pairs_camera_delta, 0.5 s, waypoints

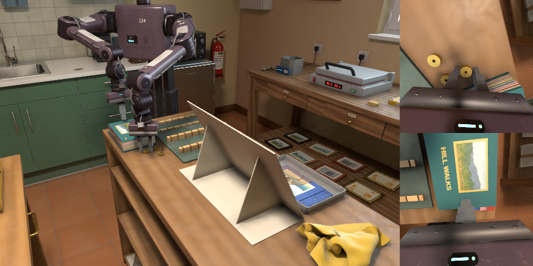R -351 -74 1374, 9 95 29, -85 22 -47, 0. L -220 68 1221, 0 90 43, -100 0 0, 28. Base. Camera 603, 0 -90 -43

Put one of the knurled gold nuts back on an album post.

R: position x=+0 y=+0 z=+0 | L: position x=+0 y=-19 z=-9 rotation rx=+0.1 ry=-3.5 rz=-1.7 grip=-8 | base forward=+0 left=+0 turn_left=+0.0
